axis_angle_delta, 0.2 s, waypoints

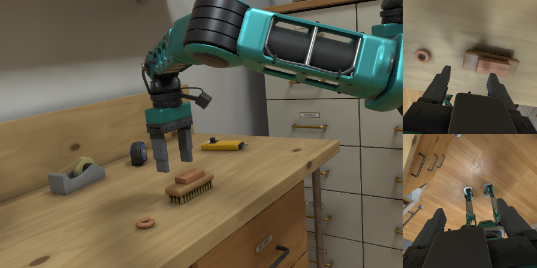R 406 55 216, 0 0 -100, 0 -100 0, 94. L 407 575 97, 0 0 -100, 71 -71 0, 68. Camera -436 601 327, 97 -10 -20, -13 -99 -11

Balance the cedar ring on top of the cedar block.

right position: 0.0 0.0 0.0; rotation: -0.61 -0.78 0.15 0.1
left position: -3.9 3.2 -0.3; rotation: 0.10 0.99 -0.04 0.3
